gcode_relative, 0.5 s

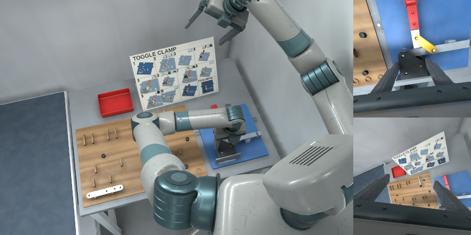R 683 221 557, 23 43 -87, -2 -89 -45, 128. L 489 78 74, 0 0 -100, 36 -93 0, 77. Camera -100 211 1292, 50 8 -86, 13 -99 -1

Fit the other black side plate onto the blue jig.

T2 G91 G1 X-0.8 Y-0.3 Z-10.0 A0.0 B0.0 C0.0 S67.0
